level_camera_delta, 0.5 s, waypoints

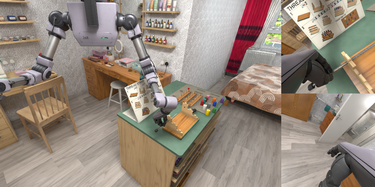R -691 501 469, 0 100 0, 4 0 -100, 96, tips 15 -12 123, 26 105 124, 5 106 125, -16 106 122, -40 102 103. L 162 676 761, 23 96 -13, 70 -26 -67, 3, tips 15 -37 124, 21 -54 126, 5 -55 125, -12 -43 55, -28 -40 51. Base. Camera 1510, 1 49 87, 100 -2 0

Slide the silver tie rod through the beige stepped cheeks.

R500499500 L530500530500500500497t503484494i499512495m500505498r500501501l500500500 B500500500
